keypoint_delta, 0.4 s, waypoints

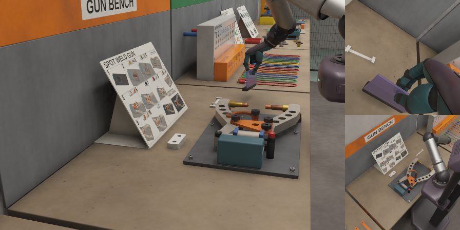R 335 368 1647, -5 100 3, -85 -6 53, 0, tips 16 42 124, 24 55 125, 9 55 125, -10 41 57, -21 41 52. Base. Camera 487, 0 32 95, 100 1 0

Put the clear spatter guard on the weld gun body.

R491489434499500500494500487t503531483i496485493m496484492r499502499l500502498 B500500500
